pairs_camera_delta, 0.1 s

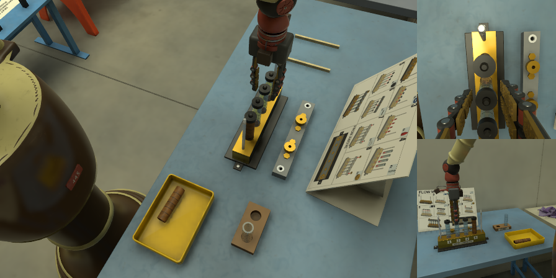R 154 -141 878, 7 52 85, 90 34 -28, 44. Camera 1668, -7 -51 -86

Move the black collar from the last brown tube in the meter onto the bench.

position x=+0 y=+0 z=-1 rotation rx=+0.1 ry=+0.1 rz=+0.0 grip=+3
